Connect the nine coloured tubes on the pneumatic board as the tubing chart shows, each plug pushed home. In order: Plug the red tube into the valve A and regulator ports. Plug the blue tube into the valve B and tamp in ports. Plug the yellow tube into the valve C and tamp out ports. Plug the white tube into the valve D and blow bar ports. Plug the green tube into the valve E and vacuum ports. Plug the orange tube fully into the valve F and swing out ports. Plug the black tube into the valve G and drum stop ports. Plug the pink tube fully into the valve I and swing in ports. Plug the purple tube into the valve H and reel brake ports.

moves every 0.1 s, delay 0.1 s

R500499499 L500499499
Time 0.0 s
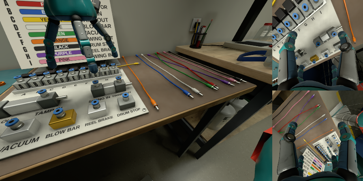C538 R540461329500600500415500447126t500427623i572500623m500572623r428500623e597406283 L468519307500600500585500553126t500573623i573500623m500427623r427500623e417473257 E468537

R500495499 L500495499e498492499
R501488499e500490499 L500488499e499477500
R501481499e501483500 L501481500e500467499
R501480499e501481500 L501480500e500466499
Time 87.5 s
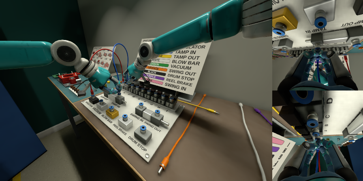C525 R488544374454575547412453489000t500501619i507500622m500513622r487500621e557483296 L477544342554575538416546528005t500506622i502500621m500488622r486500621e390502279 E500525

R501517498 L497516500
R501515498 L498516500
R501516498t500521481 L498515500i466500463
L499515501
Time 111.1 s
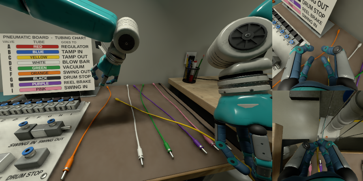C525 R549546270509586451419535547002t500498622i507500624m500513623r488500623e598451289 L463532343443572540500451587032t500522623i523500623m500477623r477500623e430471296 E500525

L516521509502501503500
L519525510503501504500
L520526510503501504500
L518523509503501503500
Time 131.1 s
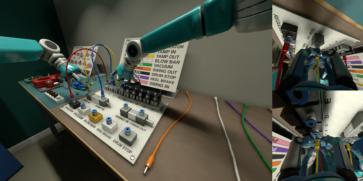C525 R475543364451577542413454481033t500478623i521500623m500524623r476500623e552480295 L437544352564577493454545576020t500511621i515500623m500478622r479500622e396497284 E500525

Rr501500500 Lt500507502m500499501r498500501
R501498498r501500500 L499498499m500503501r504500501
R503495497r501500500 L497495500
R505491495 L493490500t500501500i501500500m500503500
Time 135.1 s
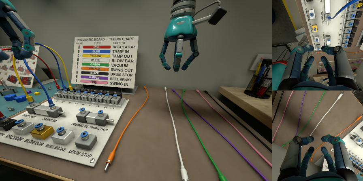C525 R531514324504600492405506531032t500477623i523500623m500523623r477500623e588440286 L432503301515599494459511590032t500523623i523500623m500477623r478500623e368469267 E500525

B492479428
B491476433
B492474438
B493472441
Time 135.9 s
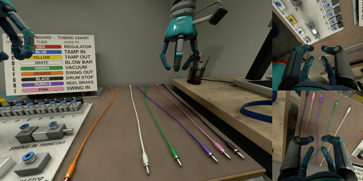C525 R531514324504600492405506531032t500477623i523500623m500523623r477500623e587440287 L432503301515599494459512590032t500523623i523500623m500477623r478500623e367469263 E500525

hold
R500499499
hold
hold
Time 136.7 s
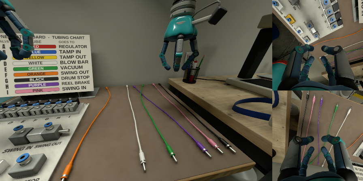C525 R531514324504600492405506531032t500477623i523500623m500523623r477500623e586440288 L432503301515599494459511590032t500523623i523500623m500477623r478500623e367469263 E500525

hold
R497503495498501499500 L504502505501502501500 B500500500
R493507489494502498500 L508505512503505503500
R489512480491504497500 L516509519505509505500
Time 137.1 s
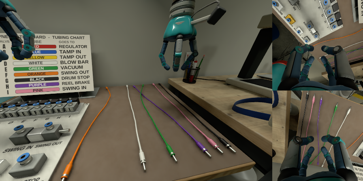C525 R530515323505599490406508532032t500477623i523500623m500523623r477500623e584441289 L433504302514599495461510591032t500523623i523500623m500477623r478500623e369470265 E500525

R478518477487503496500 L516513529506510507500
R475523475485504495500 L518517534506511508500
R477522469485505495500 L522516533507513509500
R481521467484506495500e476520507 L527516534508515509500
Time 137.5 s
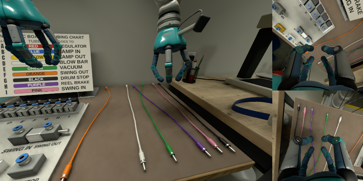C526 R522524312510595471409521535032t500478623i523500623m500523623r477500623e574449293 L440511315503600502475499597032t500523623i523500623m500477623r478500623e381474277 E500525

R482522469484507495500 L527518538508515508500
R481523472484507495500 L525519539508514508500
R479523470484506495500 L525518538508514509500
R479523469484506495500 L526517536508514509500
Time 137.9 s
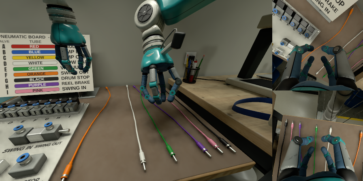C525 R513533298513584447414537537032t500478623i523500623m500523623r477500623e564460296 L451519332491599513498487599032t500523623i523500623m500477623r478500623e397476288 E500525

R479524469484506495500 L525517535508514508500
R481524472486505496500 L521515533507513507500
R485523476488504497500 L518513527506511506500
R491519483492503498500e493528497 L512507518505507504500
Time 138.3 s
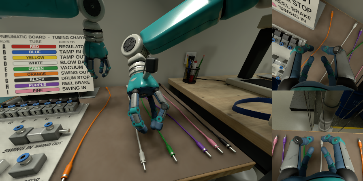C525 R505544286514569429420550533032t500478623i523500623m500523623r477500623e555476296 L460527348483595525520478596032t500523623i523500623m500477623r478500623e411478293 E500525

R495514490496502499500e496522498 L507503509503504502500
R498506496499501499500 L503500503
R499501498
R500499499
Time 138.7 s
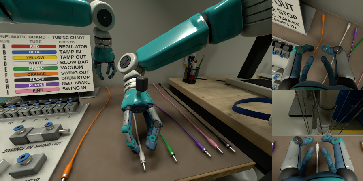C525 R503549282514564425422554532032t500478623i523500623m500523623r477500623e554481295 L463528352482594529525476594032t500523623i523500623m500477623r478500623e414478294 E500525

L500499499
hold
hold
R500505499
R501512499
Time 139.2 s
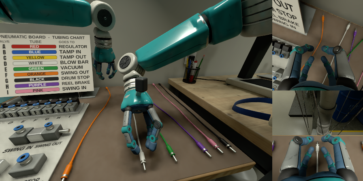C525 R503549282514565425422554532032t500478623i523500623m500523623r477500623e554482295 L463529352482594529525476594032t500523623i523500623m500477623r478500623e414478294 E500525

R501516499500501500500
R501515499
R501513499
R500509499
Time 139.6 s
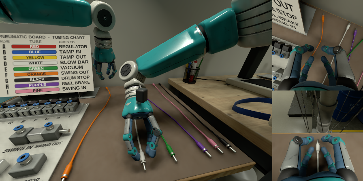C525 R503556282513564425423554533032t500478623i523500623m500523623r477500623e553487294 L463529352482594529525476594032t500523623i523500623m500477623r478500623e414478294 E500525

R499504499
Rm500502501
Rr497500501
R501503498m500504502
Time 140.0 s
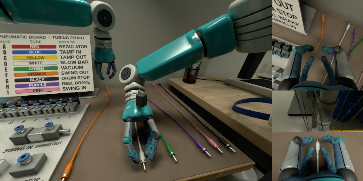C525 R503558282513565425423554533029t500478623i523500623m500520622r480500622e553488294 L463529352482594529525476594032t500523623i523500623m500477623r478500623e414479294 E500525

Rt500504500i496500500m500499502r501500502
Rt500505500i495500500m500498501r502500501
Rt500505500i495500500m500497501r503500501
Rt500505500i494500500m500496501r503500501
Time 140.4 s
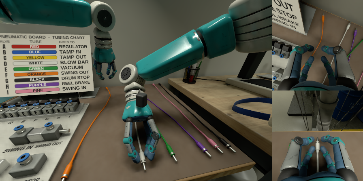C525 R503558282513565425423554533023t500481623i520500623m500517622r483500622e553488294 L463529352482594529525476594032t500523623i523500623m500477623r478500623e414478294 E500525

R500501497t500505500i494500500m500502501r498500501 L499498499
Rt500505500i494500500
R500501497t500505500i494500500
Rt500505500i494500500
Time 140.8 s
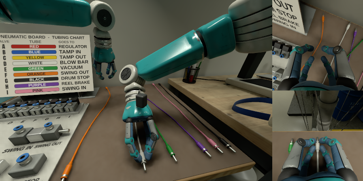C525 R503558282513565425423554533016t500487623i513500624m500516622r484500622e553488294 L463529352482594529525476594032t500523623i523500623m500477623r478500623e414478294 E500525

Rt500505500i494500500
Rt500505500i494500499
Rt500505500i494500499
Rt500505500i494500499
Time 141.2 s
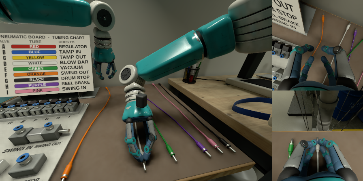C525 R503558282513565425423554533010t500492624i508500624m500516622r484500622e553488294 L463529352482594529525476594032t500523623i523500623m500477623r478500623e414478294 E500525

Rt500504497i493500496m500496498r504500498
Rt500509493i485500490m500488494r512500494
Rt500514489i478500483m500481489r519500489
Rt500515490i478500484m500480489r520500489
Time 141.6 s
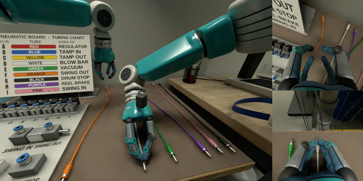C525 R503558282513565425423554533007t500494623i506500623m500514621r486500621e553488294 L463529352482594529525476594032t500523623i523500623m500477623r478500623e414478294 E500525

Rt500514491
Rm500482490r518500490
hold
hold
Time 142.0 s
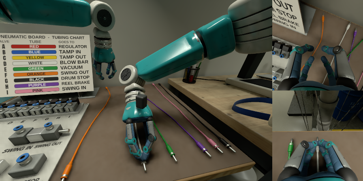C525 R503558282513565425423554533005t500495622i505500622m500513621r487500621e553488294 L463529352482594529525476594032t500523623i523500623m500477623r478500623e414478294 E500525

R500499498
R500497498
R500494498
R501490497501499502500 L503501501502502501500
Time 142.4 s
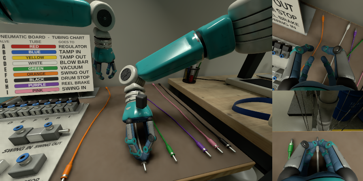C525 R503558282513565425423554533005t500495622i505500622m500513621r486500621e553487294 L463529352482594529525476594032t500523623i523500623m500477623r478500623e414478294 E500525

R502489494504499504500 L507504505504503502500
R502490491507499507500e516480506 L512508510507505503500
R503491489509498509500 L516511515510507503500
R504492486510498510500 L519514517512509504500
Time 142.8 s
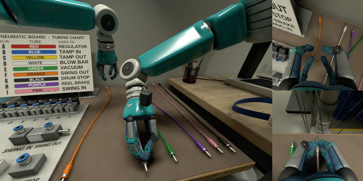C525 R504554279509571430418545535005t500495622i505500622m500513621r486500621e560479296 L467531356481591537532470590032t500523623i523500623m500477623r478500623e418480294 E500525

R504493485511498511500 L520515519513510505500
R504493485512497511500 L521515519513510505500
R503494485512497511500 L521515518513510504500
R503494485512498511500 L521515518514510504500
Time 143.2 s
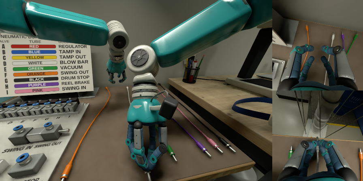C525 R505552274499583444411525538005t500495622i505500622m500513621r486500621e569471297 L475538365481581556546457578032t500523623i523500623m500477623r478500623e427485295 E500525

R504494486511498511500 L520515519513509504500
R504494487510498510500 L518516519512508504500
R503495489508498509500e510484498 L514515518510507504500
R501496492506498506500e506488499 L509513515507505502500
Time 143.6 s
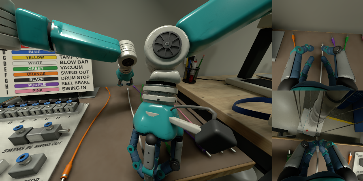C525 R506550268487589457407504537005t500495622i505500622m500513621r486500621e576464296 L484546374485568572559448562032t500523623i523500623m500477623r478500623e437491293 E500525

R501497495503499503500e501494499 L505509510504503501500
Rt500509495i485500491m500489494r512500494e500497499 L502504505
Rt500505497i491500494m500494497r506500497 Le501501500
Re501501500
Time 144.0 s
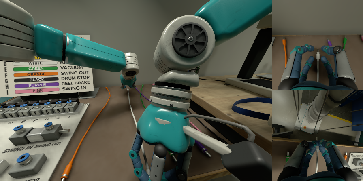C525 R507549267483590460407499536005t500494622i505500623m500513621r486500621e576461296 L486549378486564575562446557032t500523623i523500623m500477623r478500623e441492293 E500525

hold
R500500498501500500500t500508496i488500493m500491496r509500496
Rt500509494i486500491m500489494r512500494
R500499499500500500500t500511494i483500490m500487493r514500493
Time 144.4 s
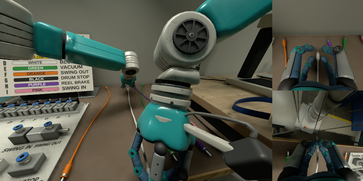C525 R507549267483591461407498536006t500494622i506500622m500513621r486500622e576462296 L486549378486564575562446557032t500523623i523500623m500477623r478500623e441492293 E500525

Rt500512492i481500487m500485491r515500491
Rt500513492i480500486m500483490r517500490
Ri480500486
Rt500508495i486500491m500489494r511500494
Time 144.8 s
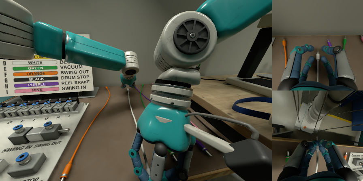C525 R507549267483590461407499536005t500495622i505500622m500513621r487500621e576462296 L486549378486564575562446557032t500523623i523500623m500477623r478500623e441492293 E500525

Rt500505497i491500495m500494497r506500497 L500500499
L500505500
L501511501500501500500
Rt500508496i488500493m500491496r509500496 L501514502
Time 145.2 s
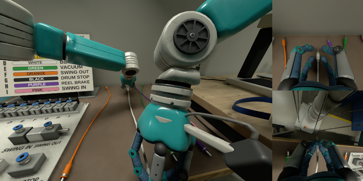C525 R507549267483590461407499536006t500494622i506500623m500514621r486500621e576462296 L486551379487564575562446557032t500523623i523500623m500477623r478500623e442494292 E500525

Rt500509495i486500491m500489495r511500495 L500514501
Rt500511493i484500489m500487493r513500493 L500513500
Rt500512492i482500487m500485491r515500491 L500509499
Rt500513491i480500486m500483490r517500490 L500504499
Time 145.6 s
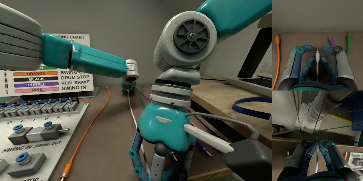C525 R507549267483590461407499536005t500494622i505500622m500513621r486500621e576462296 L486557380487564576562446556031t500523623i523500623m500478623r479500623e445497291 E500525

Rt500511493i482500488m500485492r515500492
Rt500507496i489500493m500492496r508500496 Lm500498501r497500501
Rt500505497i491500495m500494497r506500497 Lm500497501
Lt500496500i495500500m500502501r502500501
Rt500507496i488500493m500491496r509500496 Lt500495500m500503501r503500501
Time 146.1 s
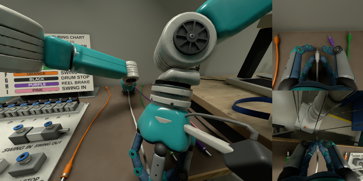C525 R507550267483590461407499536006t500494622i506500622m500513621r486500621e576462296 L486557380487564576562446556030t500523623i523500623m500479622r480500622e445497291 E500525

Rt500509494i486500491m500489494r511500494 Lt500495500i495500500m500503501r504500501
Rt500511494i484500490m500487493r513500493 L499502499t500495500i494500500m500504501r504500501
Rt500512493i482500488m500485492r515500492 Lt500495500i494500500m500504501r504500501
Rt500513492i480500486m500483490r517500490 Lt500495500i494500500m500499500r499500500
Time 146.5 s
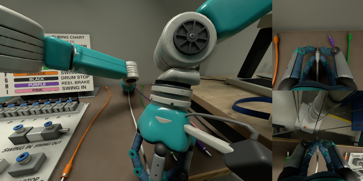C525 R507549267483590461407499536006t500494622i505500622m500513621r486500621e576462296 L486557379487564576562446556019t500516623i516500624m500484623r484500623e445498291 E500525

Rt500512493i482500488m500485492r515500492 L499501500t500495500i494500500
Rt500507496i489500493m500492496r509500496 Lt500495500i494500500
Rt500505497i491500495m500494497r506500497 Lt500495500i494500499
Lt500495500i494500500
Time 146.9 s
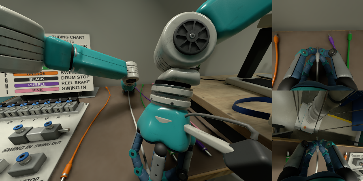C525 R507549267483590461407499536006t500494622i505500622m500513621r486500621e576462296 L486557380487564576562446556013t500510623i510500624m500484622r484500623e445498290 E500525

Rt500507496i489500494m500493496r508500496 Lt500495500i494500500m500498501
Rt500509495i487500492m500490495r510500495 Lt500495500
Rt500510494i485500490m500488494r512500494 Lt500496497i493500495m500504498r504500498
Rt500512493i483500488m500486492r514500492 Lt500491493i486500489m500512494r512500494
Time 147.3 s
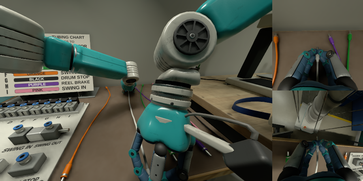C525 R507549267483590461407499536006t500494622i505500622m500513621r486500621e576462296 L486557380487564576562446556010t500507625i507500625m500484622r484500623e445498290 E500525

Rt500513492i481500487m500484491r516500491 Lt500486489i479500483m500519489r520500489
Rt500514491i479500485m500482489r518500489 Lt500485490i478500484m500520489r520500488
Rt500510494i486500491m500488494r512500494 Lt500486491i479500485
Rt500506497i491500495m500494497r506500497
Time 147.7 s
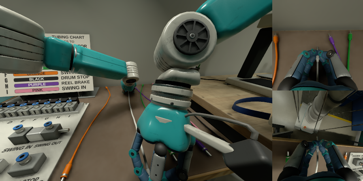C525 R507549267483590461407499536005t500494622i505500622m500513621r486500621e576462296 L486558379487564576562446557005t500505622i505500622m500487621r487500621e445498290 E500525

Rt500507496i489500494m500492496r509500496
Rt500506497i491500495m500494497r506500497
Rt500508496i488500493m500491496r509500496 L500498499
R500494499t500509494i486500491m500489494r511500494 L500491495
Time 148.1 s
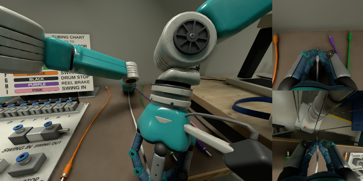C525 R507549267483590461407499536006t500494623i505500623m500513622r486500621e576462296 L486558379487564575562446557005t500505622i505500622m500487621r487500621e445498290 E500525

R500488499t500511493i484500489m500487493r513500493 L500482491
R500484500502500500500t500512492i482500488m500485492r515500492 L500472489499499498500
R500483502503499501500t500514491i480500486m500483490r517500490 L501467488497497496500
R501484504504498502500i480500485m500482489r518500489 L500468490493495494500
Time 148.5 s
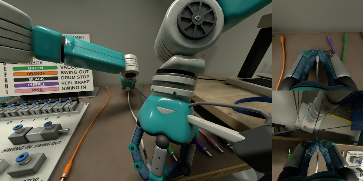C525 R507544268483591463407497536006t500494622i505500622m500513621r486500621e578458295 L486548375488566574560445559005t500505622i505500622m500487621r487500621e438492293 E500525

R501488506506498502500t500512492i483500488m500485491r515500491 L500473493490493491500
R501491507508498502500t500510494i486500491m500488494r512500494 L499477496489492489500
R501493507508497502500 L498478498488492489500
R501493508508497503500 L497479499488491489500
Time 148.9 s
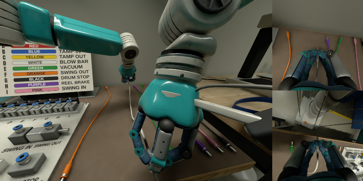C525 R507540271481594471406491532006t500494622i505500622m500513622r486500621e579452294 L486538373491579561544448573005t500505622i505500622m500487621r487500621e435485295 E500525

R501494508508497503500t500511493i484500489m500486492r514500492 L498480499488491488500
R501493508509497502500t500513492i482500488m500484491r516500491 L498480499488491488500
R501493508509497502500t500514491i480500486m500482489r518500489e499484496 L498480499488491488500
R501493508508497503500t500512492i483500488m500485491r515500491e501486496 L498480498487491488500
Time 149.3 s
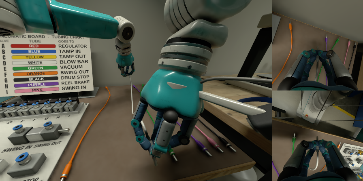C525 R507538275478596483405483526005t500494622i504500622m500513622r486500621e580447292 L485531373499589545524457587005t500505622i505500622m500487621r487500621e437481295 E500525

R502493508508497503500t500510494i486500491m500489493r512500493e502489496 L498479498487491488500
R502493507509497503500e503491496 L498480499488492489500
R501493508509498503500r512500494e503492496 L497479499489491489500
R501494509508498502500e502492497 L497480497488491489500
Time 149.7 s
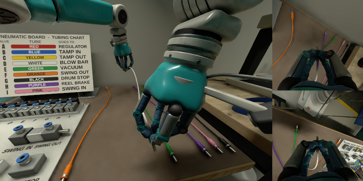C525 R508536279474596494405476519006t500494622i504500622m500513621r486500621e581443291 L484523372511595528505471596005t500505622i505500622m500487621r487500621e441476295 E500525

R501494510508497502500 L496480495488491489500
R502494513509497503500t500512493i484500489m500486492r514500492 L494480489490489489500
R502493516509497503500t500513492i482500488m500484491r516500491 L490480481491487490500
R501493521509497502500t500514490i480500485m500482489r518500489 L486479473491485492500
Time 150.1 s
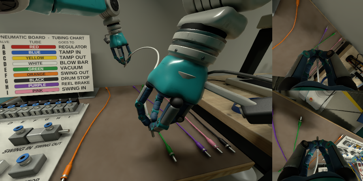C525 R509534286470595505405470512006t500494622i504500622m500513621r486500621e583441289 L482515367523596516486487598005t500505622i505500622m500487621r487500621e435474295 E500525

R502493524509496502500 L486479467492485493500
R504493525509496503500 L486479464493484493500
R503493525508497503500t500513492i482500488m500484491r516500491 L485479463492484493500e456507493
R502493525508497503500t500514491i480500486m500482489r518500489 L484479464492484492500e460504492
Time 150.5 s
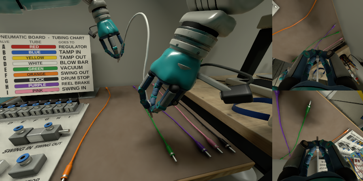C525 R509531297466593515406465502006t500494622i504500622m500513621r486500621e587441288 L476506353530595512462501593005t500505622i505500622m500487621r487500621e415477294 E500525

R502492526509497503500 L485479464492484492500e463503490
R503493525509497503500 L485479464492484493500
R503493525509497503500 L485478464492484493500
R503493525509496502500e505501498 L485479464492484493500
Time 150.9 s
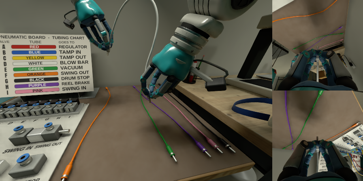C525 R510529309461589525408461493006t500494622i504500622m500513621r486500621e591441288 L469497337538592510442516580005t500505622i505500622m500487621r487500621e399479289 E500525

R502493526509496502500e505500498 L485479464492484493500
R502493525509497503500e505502499 L486479465492485493500
R502493522508498503500e505504500 L488480468493486494500
R502494517506498502500e505503500 L491484475495489495500
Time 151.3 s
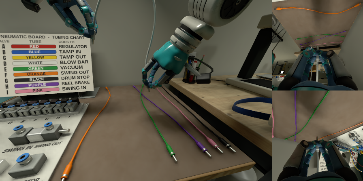C525 R511526320456583534410459484006t500494622i504500622m500513621r486500621e593442287 L464489322545589510428530562005t500505622i505500622m500487621r487500621e388478283 E500525

R501495511504498501500 L494489483497493497500
R501496506 L497493492498497498500
L499497497
R500498499 L500498499499500500500
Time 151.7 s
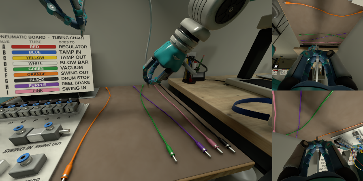C525 R511526324455582536411459481006t500494622i504500622m500513621r486500621e594442287 L462486318547587510425534556005t500505622i505500622m500487621r487500621e385478281 E500525

hold
hold
hold
hold
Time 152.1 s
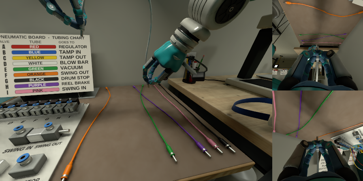C525 R511526323455582536411459481006t500494622i504500622m500513621r486500621e594442287 L462486318547588510425534556005t500505622i505500622m500487621r487500621e385478281 E500525

hold
hold
hold
hold
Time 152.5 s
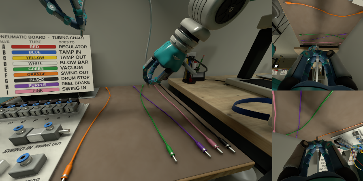C525 R511526323455582536411459481006t500494622i504500622m500513621r486500621e594442287 L462486318547588510425534556005t500505622i505500622m500487621r487500621e385478281 E500525

B500500503
B500500511
B499500523
B498500536
